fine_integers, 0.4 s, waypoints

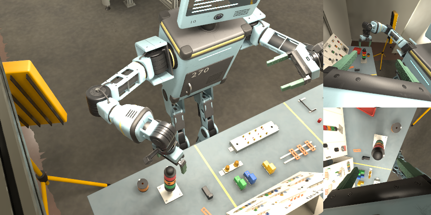R 446 -391 290, 5 13 -99, -91 -40 -10, 110. L 442 25 572, -25 -91 -34, -96 27 -1, 110. Base. Camera 918 -649 1376, -54 25 -80, 45 89 -2
44614,-39100,29003,-25206,16407,390,11000,44226,2496,57190,12170,-16140,8668,11000,0,0,0

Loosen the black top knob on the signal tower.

45056,-40555,27735,-25216,18649,-49,11000,44179,2479,57211,12166,-16143,8670,11000,-17,-24,1
